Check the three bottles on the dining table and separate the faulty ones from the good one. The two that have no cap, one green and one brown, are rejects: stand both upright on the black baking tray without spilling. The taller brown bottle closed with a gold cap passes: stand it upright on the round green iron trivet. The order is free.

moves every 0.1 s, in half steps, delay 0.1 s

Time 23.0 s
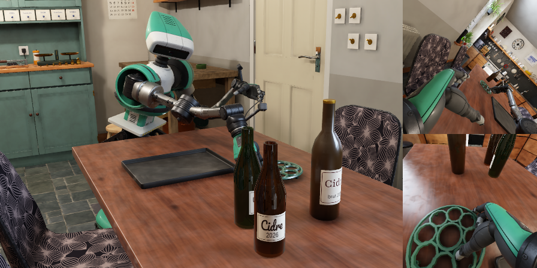C515 R550615576548588506488513402073t514487623i515606624m506543574r490540566l479539559e486582670 L554578740462512408408503538096t515512623i521394624m504394625r487393622l472396602e500626841

R507508509
R510508517497496501500i500498501
R514508528495492502500
R517506536495492502500t496503501
R521508546497490503500i500497501
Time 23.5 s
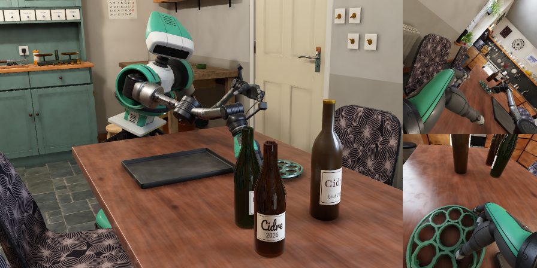C515 R552614580548588506490512401073t514487623i515606623m506543574r490540566l479539559e488584674 L554578740462512408408503538096t515512623i521394624m504394625r487393622l472396602e500626841

R525508554497488503500t497503501
R527508559497486501500
R527508564497484501500
R526508566498484506500
R525506568498484510500
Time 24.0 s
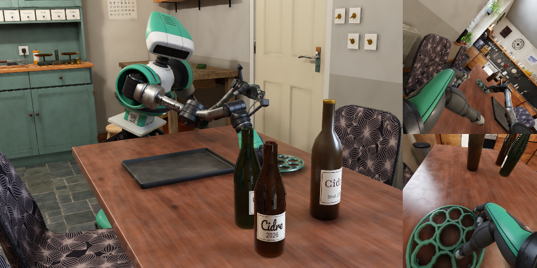C515 R557614594547588510501511401073t515487623i515606623m506543574r490540566l479539559e492590685 L554578740462512408408503538096t515512623i521394624m504394625r487393622l472396602e500626841

R523506569497488516500t496504501
R522506570497492523500i501497501
R519506571496494524500
R517508573497496523500
R516508574498496521500
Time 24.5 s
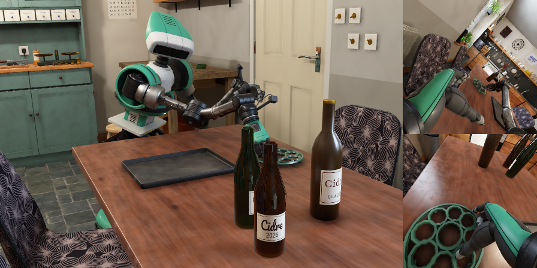C515 R561614612531594512507510401072t514488623i515606623m506543574r490540566l479539559e495592695 L554578740462512408408503538096t515512623i521394624m504394625r487393622l472396602e500626841

R514508574498496521500t498503501
R513508571498496521500
R512508568498498521500
R510506563497498516500
R509506554497498512500t500503501i500496501
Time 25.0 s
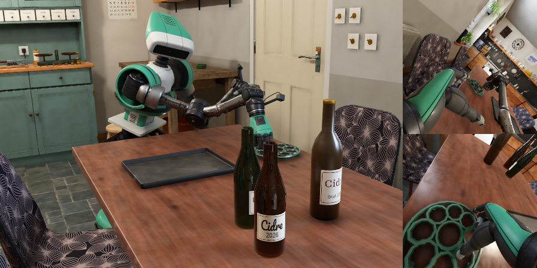C515 R562614628516598511507510401072t513488623i515606623m506543574r490540566l479539559e497593706 L554578740462512408408503538096t515512623i521394624m504394625r487393622l472396602e500626841

R506508542499498508500
R504508532t501503501i500496501
R502506520i500495501
Rt501504501i500494502
Rt501504501i500493502
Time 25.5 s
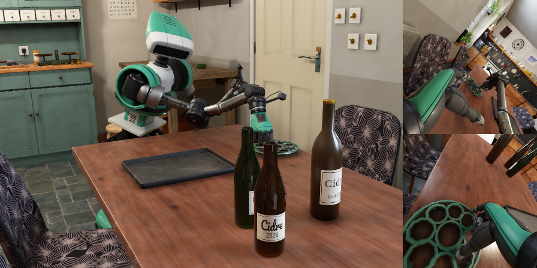C515 R563614638510599511507510401072t514487623i515604624m506543574r490540566l479539559e497593711 L554578740462512408408503538096t515512623i521394624m504394625r487393622l472396602e500626841

R501506503497500501500t502504501i501492502
Ri501491503
Rt502505502i500490503
Ri500489502
Rt502506502i500489502
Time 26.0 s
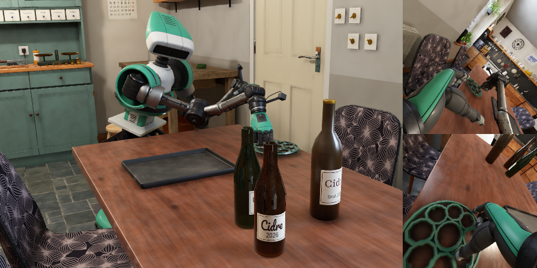C515 R563614638510599510507510401072t514486622i515602625m506543574r490540566l479539559e497594711 L554578740462512408408503538096t515512623i521394624m504394625r487393622l472396602e500626841

hold
Rt501508502
Ri500491502
Rt501508503
Rt502509503i501491502
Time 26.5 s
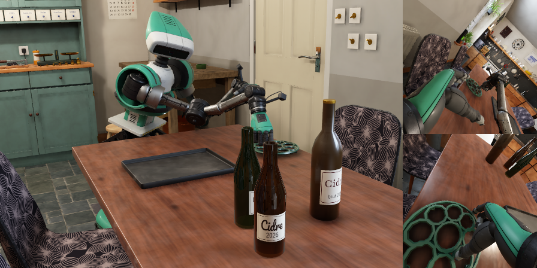C515 R563615638510599510507510401071t515486622i515600625m506543574r490540566l479539559e497594711 L554578740463512408408503538096t515512623i521394624m504394625r487393622l472396602e500626841

Rt501509503
hold
hold
Rt501509502
Rt501509503
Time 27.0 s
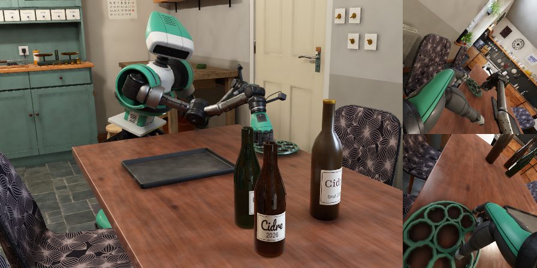C515 R563614638510599511507510401070t515487623i515600625m506543574r490540566l479539559e497593711 L554578740462512408408503538096t515512623i521394624m504394625r487393622l472396602e500626841

hold
hold
Rt501510503
hold
hold
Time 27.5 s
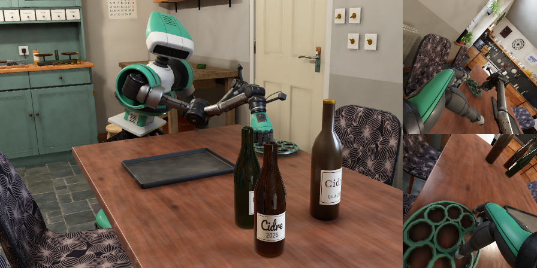C515 R563614638510599511507510401070t515487623i516600625m506543574r490540566l479539559e497593711 L554578740462512408408503538096t515512623i521394624m504394625r487393622l472396602e500626841

hold
hold
Rt500510503
hold
hold
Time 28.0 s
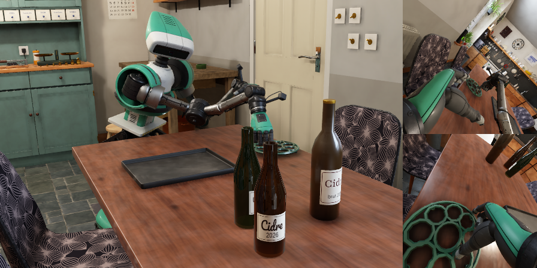C515 R563614638510599511507510401069t515488623i515600625m506543574r490540566l479539559e497593711 L554578740462512408408503538096t515512623i521394624m504394625r487393622l472396602e500626841

hold
Ri500491502
hold
hold
hold
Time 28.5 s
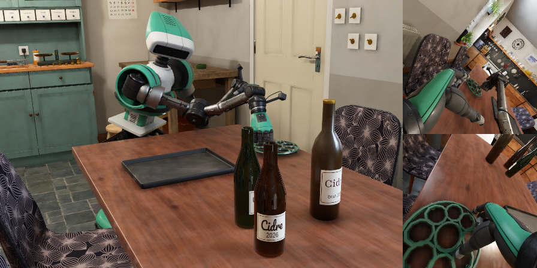C515 R563614638510599511507510401069t515488623i515600625m506543574r490540566l479539559e497593711 L554578740463512408408503538096t515512623i521394624m504394625r487393622l472396602e500626841

hold
hold
hold
hold
Ri501491502
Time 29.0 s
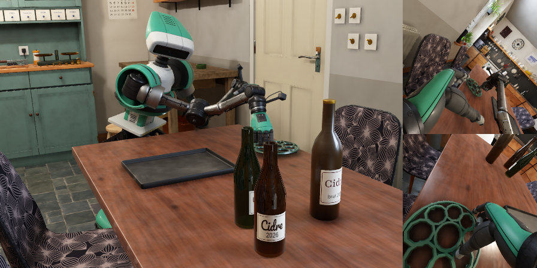C515 R563614638510599511507510401069t515488623i515600625m506543574r490540566l479539559e497593711 L554578740463512408408503538096t515512623i521394624m504394625r487393622l472396602e500626841

hold
hold
hold
hold
hold
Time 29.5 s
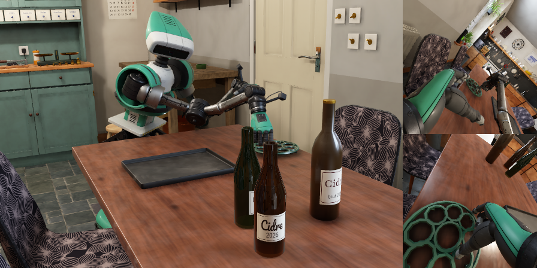C515 R563614638510599511507510401069t515488623i515600625m506543574r490540566l479539559e497593711 L554578740462512408408503538096t515512623i521394624m504394625r487393622l472396602e500626841

hold
hold
hold
hold
hold
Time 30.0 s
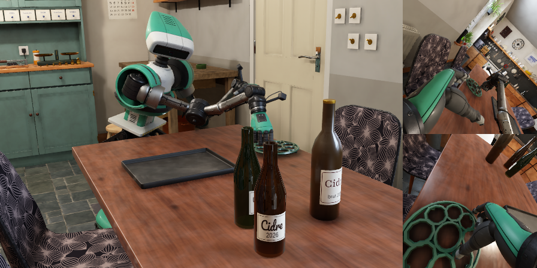C515 R563614638510599511507510401069t515488623i515600625m506543574r490540566l479539559e497593711 L554578740462512408408503538096t515512623i521394624m504394625r487393622l472396602e500626841

Rt500509502
hold
hold
hold
hold
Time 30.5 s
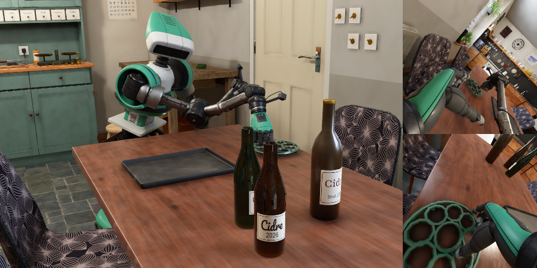C515 R563614638510599511507510401069t515488623i515600625m506543574r490540566l479539559e497593711 L554578740462512408408503538096t515512623i521394624m504394625r487393622l472396602e500626841

hold
hold
hold
hold
hold
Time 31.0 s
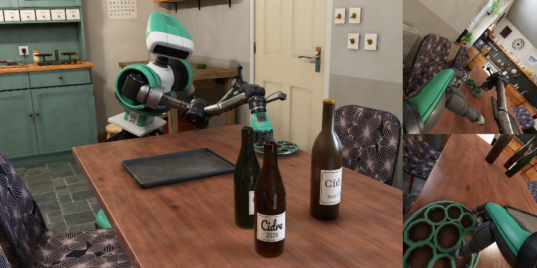C515 R563614638510599511507510401069t515488623i515600625m506543574r490540566l479539559e497593711 L554578740462512408408503538096t515512623i521394624m504394625r487393622l472396602e500626841

Ri500491502
hold
hold
hold
hold
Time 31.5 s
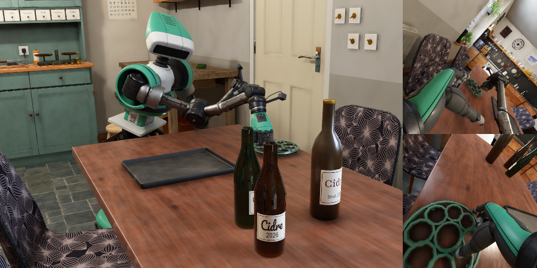C515 R563614638510599511507510401069t515488623i515600625m506543574r490540566l479539559e497593711 L554578740462512408408503538096t515512623i521394624m504394625r487393622l472396602e500626841

hold
hold
Ri501491502
Rt500508502
Rt500506501
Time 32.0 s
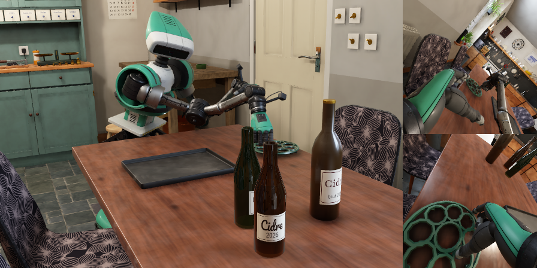C515 R563614638510599511507510401069t515488623i515600625m506543574r490540566l479539559e497593711 L554578740462512408408503538096t515512623i521394624m504394625r487393622l472396602e500626841

Rt500505501
Rt500505500
hold
hold
hold
